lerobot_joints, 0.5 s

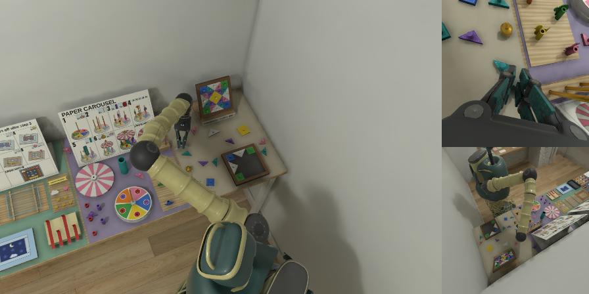R joints 117 -7 -63 101 56 -93 163, 586 -513 851, -23 45 -86, 89 46 0, 10. Torso joints 480. Base. Camera 63 311 2452, 18 -49 -85, -87 -49 10
{"j1.pos": 117.1, "j2.pos": -7.3, "j3.pos": -62.5, "j4.pos": 101.2, "j5.pos": 56.2, "j6.pos": -92.7, "j7.pos": 163.4, "grip.pos": 9, "t1.pos": 479.8, "forward.pos": 0.0, "left.pos": 0.0, "turn_left.pos": 0.0}

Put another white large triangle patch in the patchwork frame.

{"j1.pos": 120.8, "j2.pos": -7.8, "j3.pos": -64.9, "j4.pos": 105.5, "j5.pos": 44.7, "j6.pos": -89.1, "j7.pos": 145.5, "grip.pos": 0, "t1.pos": 481.4, "forward.pos": 0.2, "left.pos": 0.0, "turn_left.pos": 0.0}
